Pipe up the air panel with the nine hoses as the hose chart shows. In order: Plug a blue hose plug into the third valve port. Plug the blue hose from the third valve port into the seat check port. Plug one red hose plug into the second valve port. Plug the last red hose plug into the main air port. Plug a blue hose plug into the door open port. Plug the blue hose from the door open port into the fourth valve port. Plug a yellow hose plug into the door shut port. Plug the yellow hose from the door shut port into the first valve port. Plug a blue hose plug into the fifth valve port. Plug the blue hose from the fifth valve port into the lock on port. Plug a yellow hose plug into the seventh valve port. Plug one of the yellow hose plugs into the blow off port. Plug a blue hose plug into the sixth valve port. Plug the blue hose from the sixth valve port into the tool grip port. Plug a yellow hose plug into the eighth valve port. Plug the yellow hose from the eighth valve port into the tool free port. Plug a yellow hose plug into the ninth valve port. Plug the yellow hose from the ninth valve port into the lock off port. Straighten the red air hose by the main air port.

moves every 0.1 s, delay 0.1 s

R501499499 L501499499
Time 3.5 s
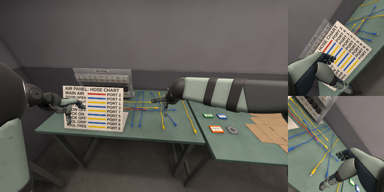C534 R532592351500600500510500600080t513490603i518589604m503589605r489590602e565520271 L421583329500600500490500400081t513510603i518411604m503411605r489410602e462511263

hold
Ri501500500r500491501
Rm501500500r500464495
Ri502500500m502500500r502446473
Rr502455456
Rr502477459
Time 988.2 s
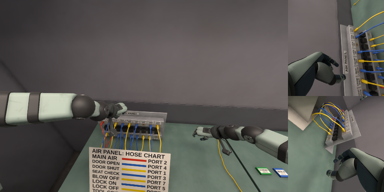C534 R589641336506598521414495551016t513519604i512560605m506536562r492534555e623565253 L469597341471588538430508429017t512481605i513440605m505464562r492466555e413525271

R526504496499504500500
R525504496498504500500
R525504495498504500500
R525504495499504500500
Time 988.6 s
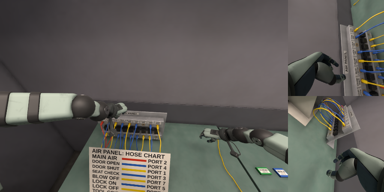C534 R599643334507598519417495555016t513519604i512560605m506536562r492534555e624566251 L468597341471588538430507429017t512481605i513440605m505464562r492466555e413525271

R526504495499504500500
R526504494498504500500
R525504494498504501500
R525504495499504501500
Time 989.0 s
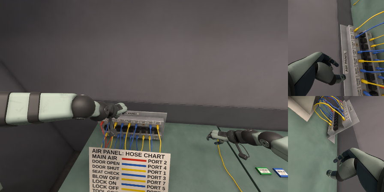C534 R610646333508598516420496560016t513519604i512560605m506536562r492534555e625567249 L468597341471588538430507429017t512481605i513440605m505464562r492466555e413525271

R525504495499504500500
R525503495498504500500
R525503495498504500500
R523503496499503500500
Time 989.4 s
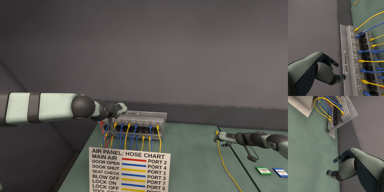C534 R622648331507599513424497565016t513519604i512560605m506536562r492534555e625568249 L468597341471588538430507429017t512481605i513440605m505464562r492466555e413525271

R520503496499503500500
R515502496499503500500
R510500497
R505500498
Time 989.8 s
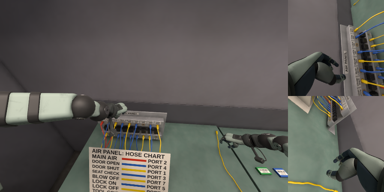C534 R631649330508599511427498568016t513519604i512560605m506536562r492534555e625570250 L468597341471588538430507429017t512481605i513440605m505464562r492466555e413525271

hold
R499499499
R499498499
hold
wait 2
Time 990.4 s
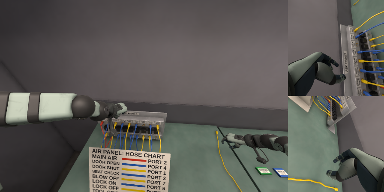C534 R632649329508599511427498568016t513519604i512560605m506536562r492534555e625570250 L468597341471588538430507429017t512481605i513440605m505464562r492466555e413525271

R497498499
hold
hold
hold
B500497502
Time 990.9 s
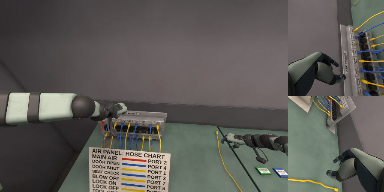C534 R632649330508599511427498568016t513519604i512560605m506536562r492534555e625570250 L468597341471588538430507429017t512481605i513440605m505464562r492466555e413525271

B501490506
B503481511
B505471517
B506462523
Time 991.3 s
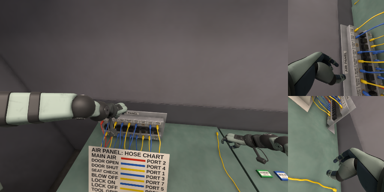C534 R633649330508599511427498569016t513519604i512560605m506536562r492534555e627570251 L469597342472588538430508429017t512481605i513440605m505464562r492466555e415525272

B507454527
B508449530
B509444533
B509442536
